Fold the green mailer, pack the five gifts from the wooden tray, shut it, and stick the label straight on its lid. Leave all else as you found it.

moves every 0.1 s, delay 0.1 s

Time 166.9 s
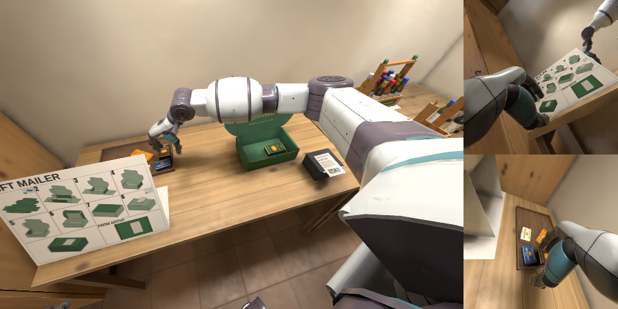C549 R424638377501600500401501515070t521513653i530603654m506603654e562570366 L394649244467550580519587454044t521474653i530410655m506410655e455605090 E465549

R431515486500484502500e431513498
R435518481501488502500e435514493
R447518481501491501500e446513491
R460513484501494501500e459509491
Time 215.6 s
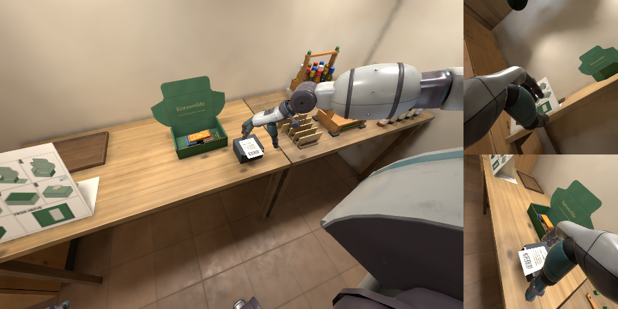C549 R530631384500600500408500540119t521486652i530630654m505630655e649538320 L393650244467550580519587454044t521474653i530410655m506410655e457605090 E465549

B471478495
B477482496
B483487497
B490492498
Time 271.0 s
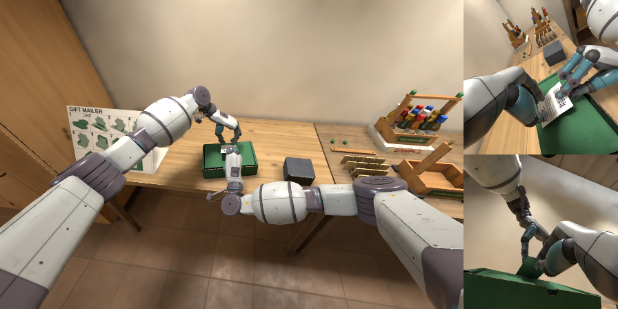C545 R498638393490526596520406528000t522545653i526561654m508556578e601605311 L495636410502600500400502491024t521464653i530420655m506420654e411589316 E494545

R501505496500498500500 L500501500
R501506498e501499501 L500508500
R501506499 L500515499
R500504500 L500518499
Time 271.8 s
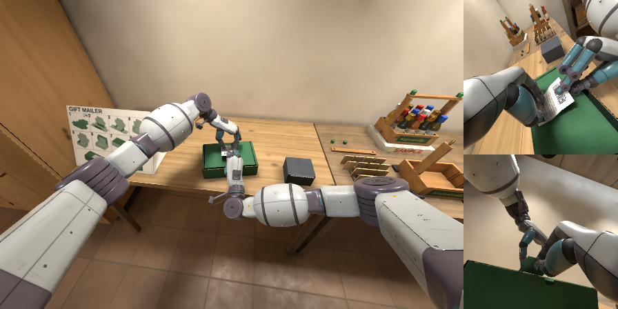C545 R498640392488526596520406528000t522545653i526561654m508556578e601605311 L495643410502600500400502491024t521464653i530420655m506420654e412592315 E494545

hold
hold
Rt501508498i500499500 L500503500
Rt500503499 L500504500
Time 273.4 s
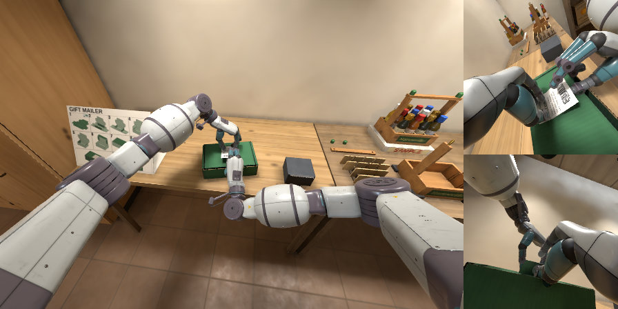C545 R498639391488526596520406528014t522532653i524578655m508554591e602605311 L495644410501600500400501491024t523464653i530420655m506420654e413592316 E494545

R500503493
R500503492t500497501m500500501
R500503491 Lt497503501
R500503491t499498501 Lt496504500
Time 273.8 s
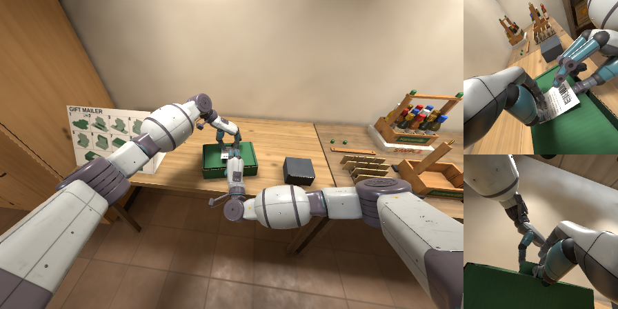C545 R499639389488526596520406528015t522531654i523578655m508554592e603606310 L496644410501600500400501491024t524464653i530420655m506420654e413592316 E494545

R500502491t499499500 Lt495504500
R500502490
R500502487t499500499e502500498 Lt494504501
R500502484t499501499e503500498 Lt493504501
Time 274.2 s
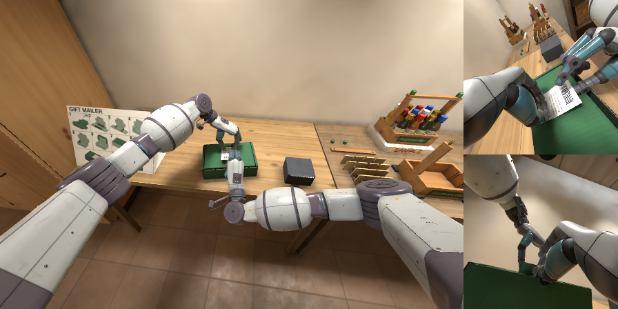C545 R499639387488526596520406528015t522531654i523578655m508554593e603606309 L496644410501600499400501491024t524464653i530420655m506420654e413592315 E494545

R501502482
R502502482t499502499 Lt493504500
R502501488t500501499
R500500497t500502500
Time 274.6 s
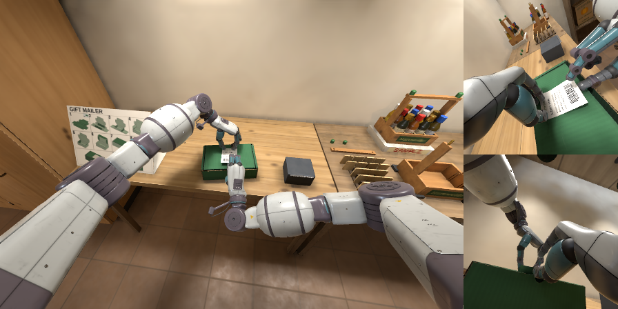C545 R499640380488526596520406528013t521533653i523578655m508554593e605607308 L496644410501600500400501491025t521465653i530420655m506420654e413592316 E494545

hold
Rt500503501
Lt495503501
Rt500503500
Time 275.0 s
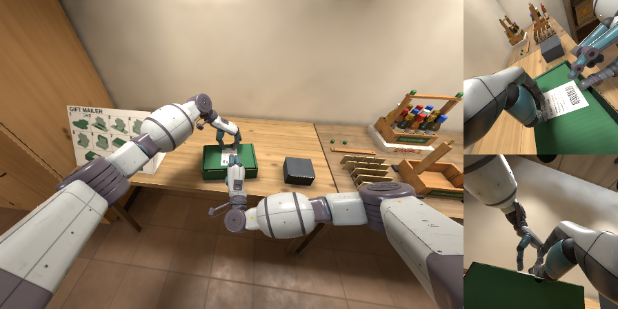C545 R499640380488526596520406528010t521535654i523578655m508554593e605607308 L496644410501600500400501490025t521465653i530420655m506420654e413592316 E494545

Rt500503500 Lt496503501
hold
R500502502
hold
Lt497504500
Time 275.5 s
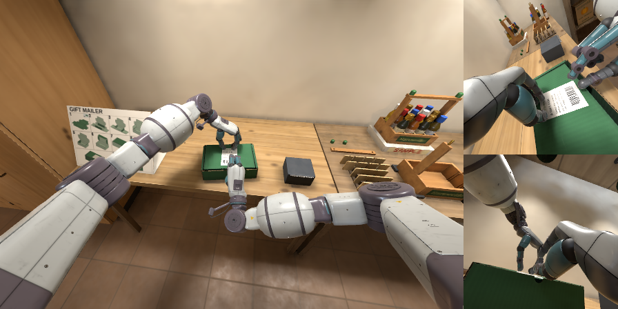C545 R499640380488526596520406528008t521538654i523578655m508554593e605607308 L496644410501600500400501491024t520464653i530420655m506420654e413592316 E494545

hold
hold
R500494493 L499503501t498504501
R500488483e507496498 L499499499500501499500
R502484471e511495496 L499498492500504499500
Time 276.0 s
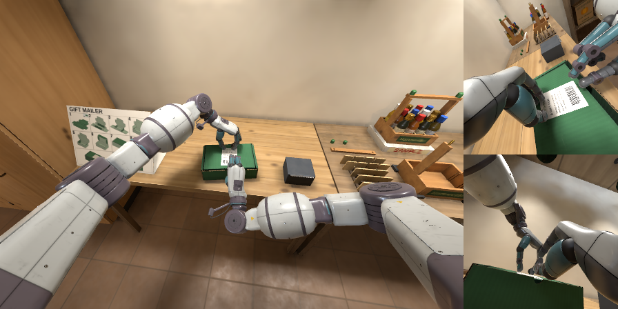C545 R499638378488526596519406528007t521538654i523578655m508554593e605607307 L496643410501600500400501491025t520465653i530420655m506420654e413592315 E494545

R507483464500499499500e516494494 L499499486500506499500
R518485462498496495500e531486489 L499504488500505500500t502498499
R529485468496493491500e546474485 L500506493t503497499
R540485474494491489500e557461481 L502505493
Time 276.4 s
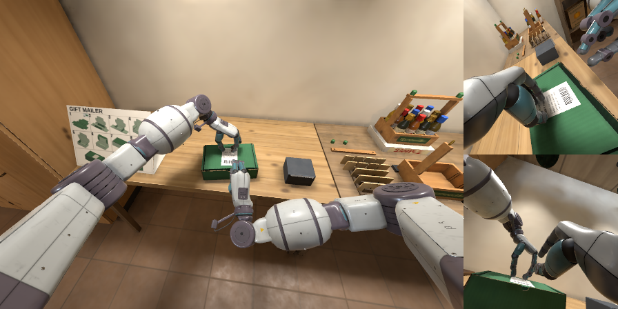C545 R505631363485530594512406532007t521538654i523578655m508554593e618601303 L495644406502600500400502497027t520467653i530420655m506420654e411593314 E494545

R543487478493490488500e561455476 L502505488t502498500
R541488481494490488500e557455472 L501505484t503496500
R535490484495492490500e547460472 L501505483
R521495490497495494500 L502505483t505494499
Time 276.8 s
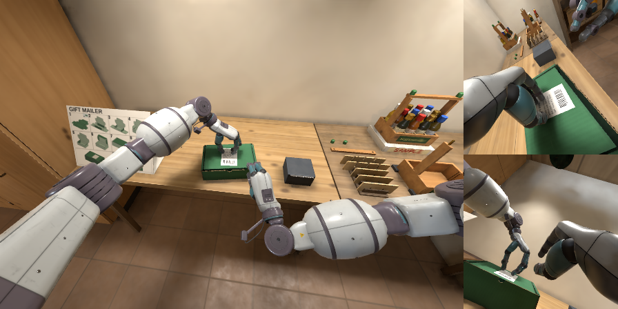C545 R521626354480541589493409540007t521538654i523578655m508554593e640584293 L495644401501600500400501497028t518468654i530420655m506420654e407595312 E494545

R508498497 L502505483t506493499
R501502500 L501506484t505493499
L500505485t504496500
L501505484t503499500
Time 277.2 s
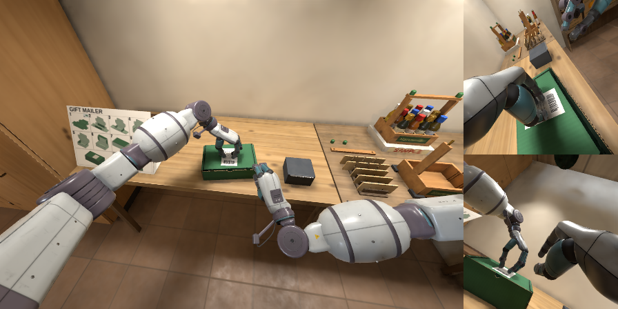C545 R523626353479542588490409541007t521538654i523578655m508554593e642581291 L496644394501600500400501497021t522461652i530420655m506420654e403597308 E494545

L501505483t503501501e487505491
L500504483t499503500e488503492
L500503484t499504501
L500494488t499505501
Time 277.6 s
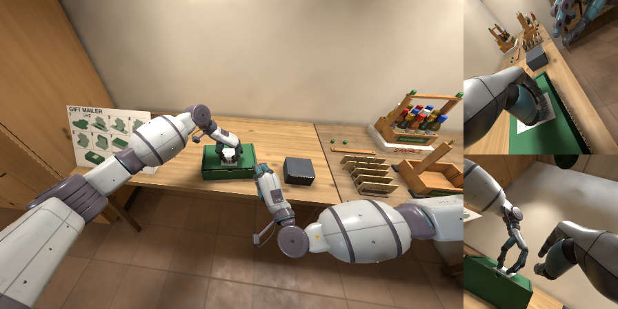C545 R523626353479542588490409541007t521538654i523578655m508554593e642581291 L496644388501600500400501497022t522462653i530420655m506420654e398598305 E494545

L500483493t499504501
L500472498500500499500
L500471499t499500500
L500482499t500499500
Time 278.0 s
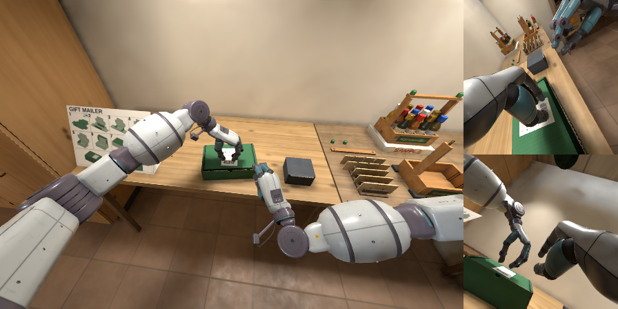C545 R523626353479542588490409541007t521538654i523578655m508554593e642581291 L496635386502600500400502497025t521465654i530420655m506420654e396596306 E494545

hold
hold
L500501500
hold
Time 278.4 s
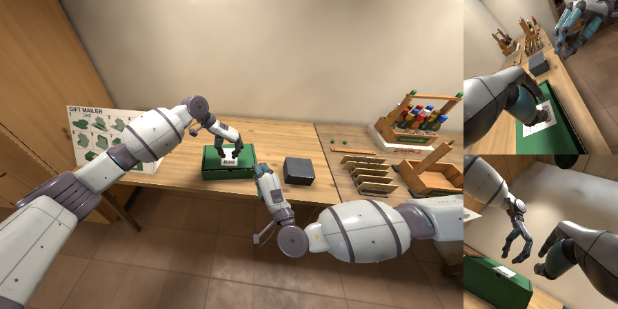C545 R523626353479542588490409541007t521538654i523578655m508554593e642581291 L496634385502600500400502497025t521465653i530420655m506420654e396595306 E494545

hold
hold
R500500499
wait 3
R506497499499499500500t500497500i500502500 L490487492501495498500t500503500i500497500m500497500
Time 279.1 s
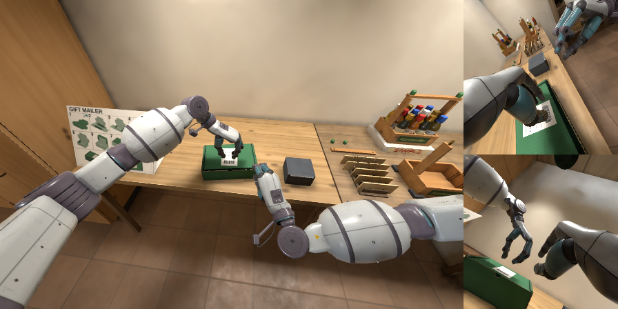C545 R523626353479542588490409541007t521538654i523578655m508554593e642581291 L496634385502600500400502497025t521465653i530420655m506420654e396595306 E494545

R511495498498499499500t500494500i499506500 L479474484502490495500t500507500i500493500m500493500e464497479
R516492497498499499500t500491500i499509500 L467466477503487493500t500510500i500491500m500491500
R518491495497499499500t500490500i498511500 L462470472503486491500t500511500i500490500m500490500
R522490495496498499500t500489500i498511500 L457480471502485490500t500511500i500490500m500489500
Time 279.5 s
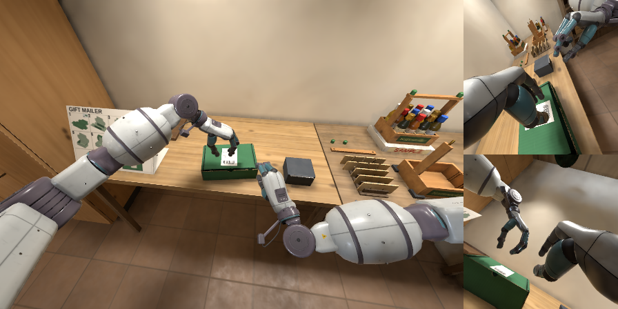C545 R527624352478544587489410543018t521531654i523585655m508554593e648576285 L487624379508600504402509484041t521473654i530411655m506411654e378594294 E494545

R525489496496498499500t500489500i499511500 L454487472502485490500t500511500i500489500m500489500
R526489496497498499500t500489500i499510500e522475474 L452492472503485491500t500511500i500489500m500489500
R525488496497499499500t500489499i500510499e520475474 L451493471503484491500t500511500i500489500m500490500e450495436
R522489496497499499500t500489499i500511499 L451493470503484491500t500511500i500489500m500490500e452489434
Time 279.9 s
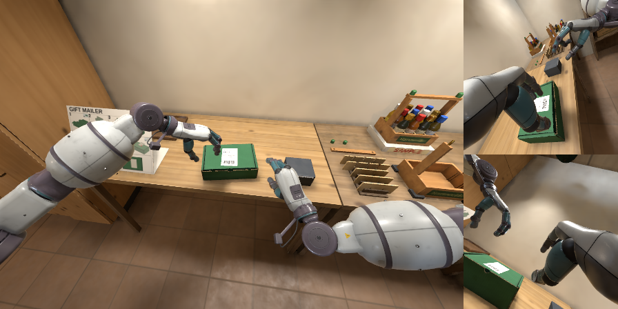C545 R537620350476549584486413547039t521517654i521599655m508554593e658566274 L469618368520597511409522464069t521486654i530397655m506397654e358595271 E494545

R520491497497499500500t500489500i500511500 L451493471503485490500m500493500e456484433
R516494497498499500500i500507500 L455495473503486491500
R513494498498499500500 L462496478502488493500
L477498486501493496500
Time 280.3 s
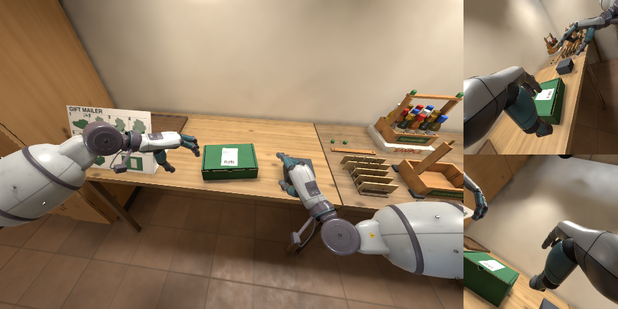C545 R544616348476552582485415550056t521506653i521611655m508554593e662561267 L453615359528594520421534449086t521495654i530388655m506389654e345589251 E494545

hold
hold
hold
L500500501500500500500
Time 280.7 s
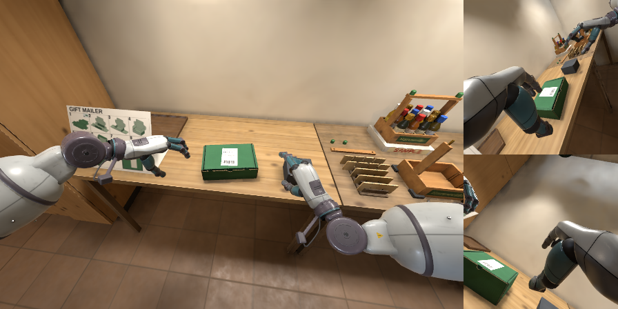C545 R546616348475553581485415551058t521505653i521611655m508554593e663559264 L447614355530593522426537445087t521496654i530388655m506389654e340586242 E494545

hold
hold
hold
hold
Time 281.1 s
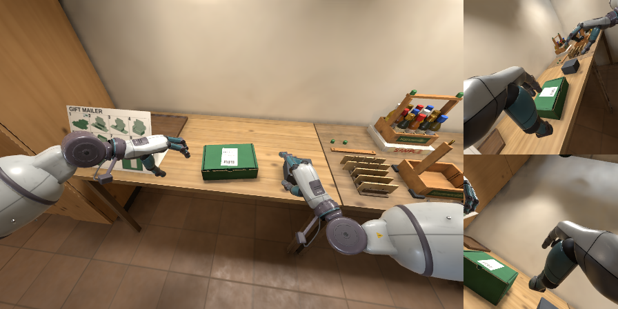C545 R546615348475553581485415551058t521505653i521611655m508554593e663559264 L447614355530593522426537445087t521496654i530388655m506389654e340586243 E494545

hold
hold
hold
hold
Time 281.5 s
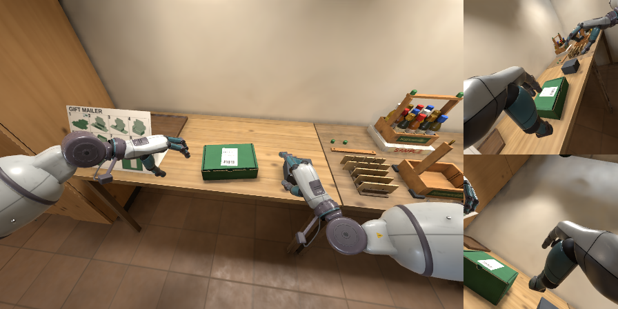C545 R546615348475553581485415551058t521505653i521611655m508554593e663559264 L447614355530593522426537445087t521496654i530388655m506389654e340586243 E494545

hold
hold
hold
hold
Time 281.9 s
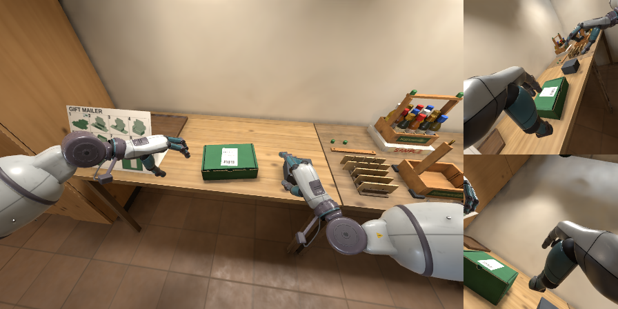C545 R546615348475553581485415551058t521505653i521611655m508554593e663559264 L447614355530593522426537445087t521496654i530388655m506389654e340586243 E494545

done
